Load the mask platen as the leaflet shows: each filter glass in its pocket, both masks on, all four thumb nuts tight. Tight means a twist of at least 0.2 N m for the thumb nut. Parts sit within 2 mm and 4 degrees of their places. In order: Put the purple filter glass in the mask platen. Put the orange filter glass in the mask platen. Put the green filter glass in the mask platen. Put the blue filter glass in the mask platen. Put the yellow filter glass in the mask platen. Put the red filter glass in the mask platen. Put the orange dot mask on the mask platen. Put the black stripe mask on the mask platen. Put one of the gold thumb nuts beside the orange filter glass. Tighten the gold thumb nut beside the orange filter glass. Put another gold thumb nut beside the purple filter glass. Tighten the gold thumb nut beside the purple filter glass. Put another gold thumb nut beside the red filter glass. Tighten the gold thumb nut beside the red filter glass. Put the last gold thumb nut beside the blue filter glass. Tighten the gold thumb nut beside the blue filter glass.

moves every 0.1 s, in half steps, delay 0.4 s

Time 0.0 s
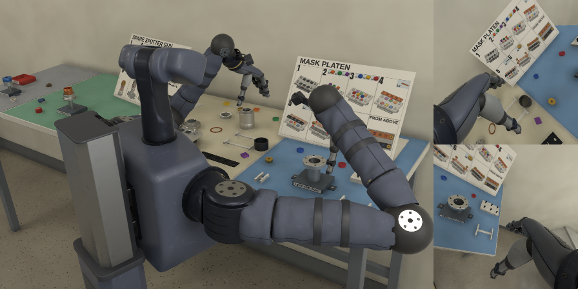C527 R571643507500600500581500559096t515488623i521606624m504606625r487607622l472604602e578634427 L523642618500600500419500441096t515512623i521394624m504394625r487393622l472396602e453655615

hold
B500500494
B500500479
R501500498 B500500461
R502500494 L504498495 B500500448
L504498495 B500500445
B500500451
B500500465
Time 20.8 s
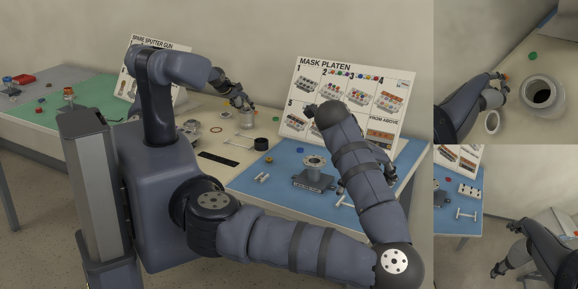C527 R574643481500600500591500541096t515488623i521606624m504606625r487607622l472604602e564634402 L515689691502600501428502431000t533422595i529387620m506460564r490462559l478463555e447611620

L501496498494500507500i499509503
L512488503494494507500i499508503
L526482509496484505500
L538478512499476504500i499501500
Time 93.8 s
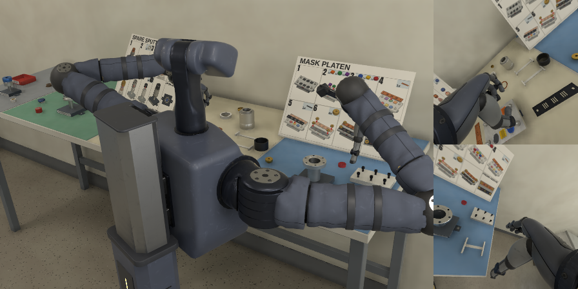C527 R589643519500600500580500560096t515488623i521606624m504606625r487607622l472604602e596634439 L479655627499600500433499426023t517479606i517427608m506456574r490460566l479461560e382607590

L532498490500504500500
L532498490500504500500
L534498489e596650572
L545500485498502499500e621632560
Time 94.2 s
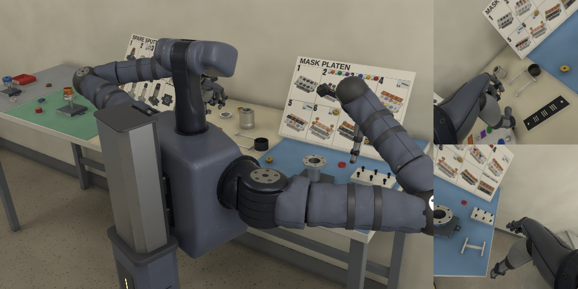C527 R589643519500600500580500560096t515488623i521606624m504606625r487607622l472604602e596634439 L491654622499600499431499428023t517479606i517427608m506456574r490460566l479461560e393616606

L560494479500506500500e620576545
L565494474502508501500e608534531
L577492469502508501500e600504527
L591494465502508501500e603482524
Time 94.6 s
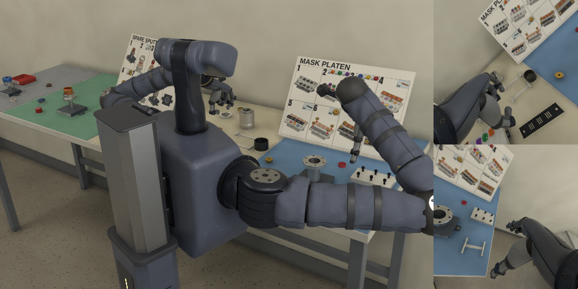C527 R589643519500600500580500560096t515488623i521606624m504606625r487607622l472604602e596634439 L499654620500600499429499429023t517479606i517427608m506456574r490460566l479461560e408638620

L597494464500508500500e599468517
L597494462500510500500e591462510
L597494464501510498500e586462503
L595494464501508498500e590476496
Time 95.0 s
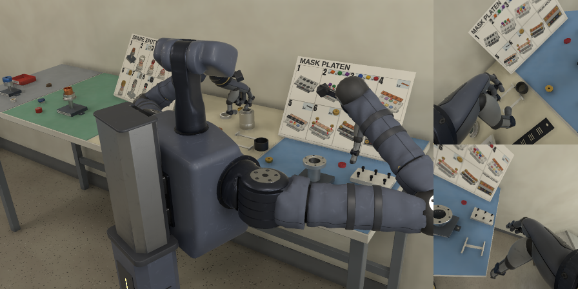C527 R589643519500600500580500560096t515488623i521606624m504606625r487607622l472604602e596634439 L514653614500600499426499433023t517479606i517427608m506456574r490460566l479461560e432648628

L594494466499508498500e592488488
L596496466498510499500
L596494466501510498500
L595494464501508498500
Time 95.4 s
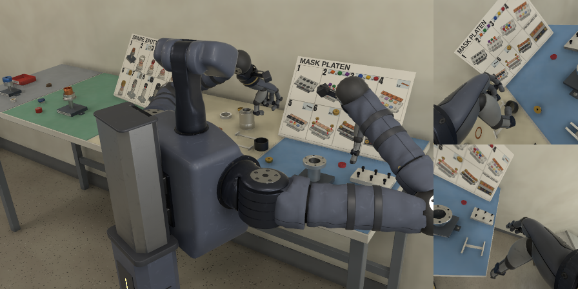C527 R589643519500600500580500560096t515488623i521606624m504606625r487607622l472604602e596634439 L536651606499600500421499439023t517479606i517427608m506456574r490460566l479461560e454641631

L595494464501508498500
L595496464499508498500
L595506464499508498500
L590518466501508498500
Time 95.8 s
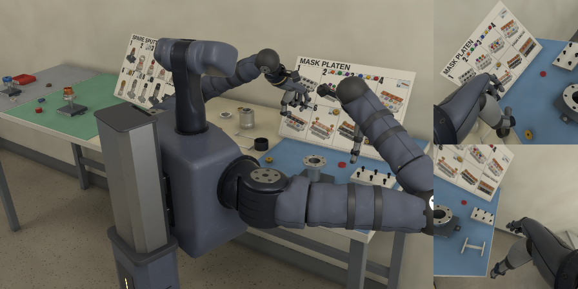C527 R589643519500600500580500560096t515488623i521606624m504606625r487607622l472604602e596634439 L557650599499600500417499444023t517479606i517427608m506456574r490460566l479461560e475638627

L578542472501508498500
L564568478499506498500e532528474
L543588487499506498500e515548483
L522594494499506498500e500560492
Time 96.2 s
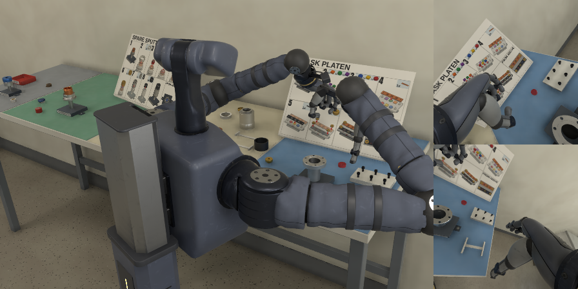C527 R589643519500600500580500560096t515488623i521606624m504606625r487607622l472604602e596634439 L579651590499600500414499449023t517479606i517427608m506456574r490460566l479461560e493636618

L507586498499504498500
L500568500501504498500
L498546501
L498526499
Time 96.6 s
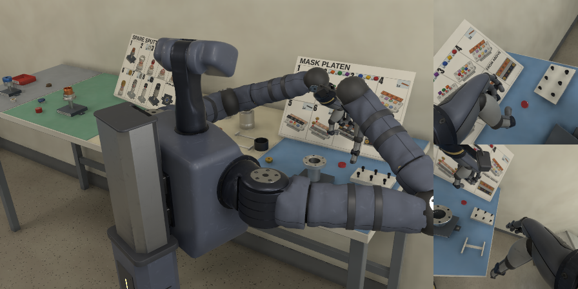C527 R589643519500600500580500560096t515488623i521606624m504606625r487607622l472604602e596634439 L591666586499600500411499454023t517479606i517427608m506456574r490460566l479461560e502642611

L500514500
L500508500
hold
hold
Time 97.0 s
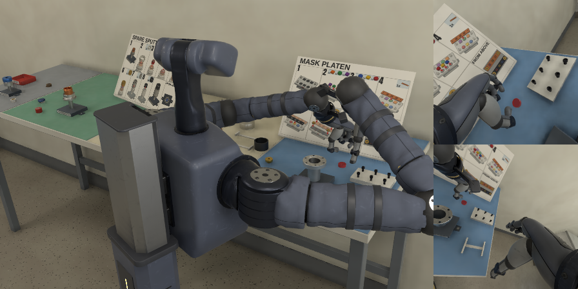C527 R589643519500600500580500560096t515488623i521606624m504606625r487607622l472604602e596634439 L591679586500600500410500456023t517479606i517427608m506456574r490460566l479461560e500651611

hold
L500520500
L500538500
L500548500
L500548500
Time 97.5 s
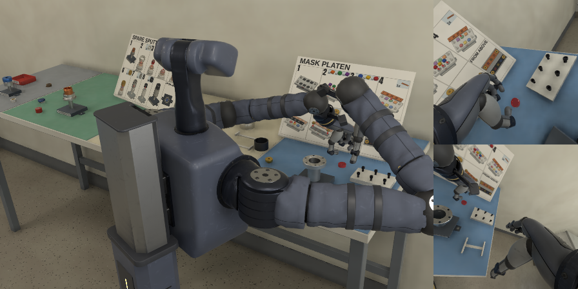C527 R589643519500600500580500560096t515488623i521606624m504606625r487607622l472604602e596634439 L591680586500600500410500456023t517479606i517427608m506456574r490460566l479461560e499652611

L500538500
L500524500
L500512500
L498504499
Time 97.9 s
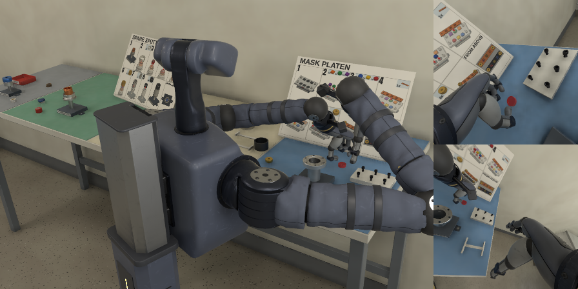C527 R589643519500600500580500560096t515488623i521606624m504606625r487607622l472604602e596634439 L591687586500600500410500456023t517479606i517427608m506456574r490460566l479461560e498656611

hold
Lt500496500i500504500
Lt500495500i500505500
Li500505500
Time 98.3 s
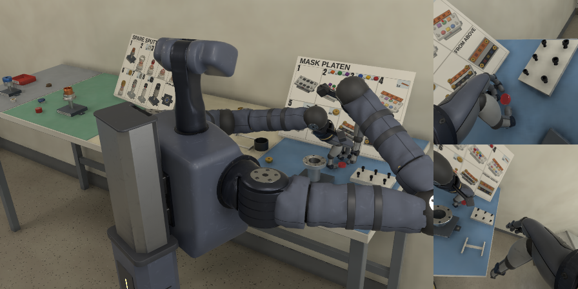C527 R589643519500600500580500560096t515488623i521606624m504606625r487607622l472604602e596634439 L592693586500600500410500456023t517479606i517427607m506456574r490460566l479461560e498659610

Li500505500
Lt500498500i500505500
Li500505500
Lt501497500i501505500
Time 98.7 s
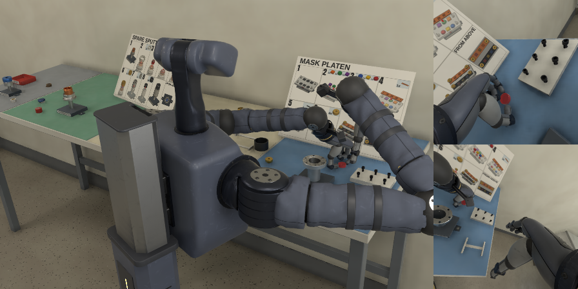C527 R589643519500600500580500560096t515488623i521606624m504606625r487607622l472604602e596634439 L591693586500600500410500456018t517476606i517431607m506456574r490460566l479461560e497659610

Lt500501500i500501500
Lt500498499i500502499m500500499l500500499
Lt500496498i501504498m500500497r500500497l501500497
Lt500494498i501505498
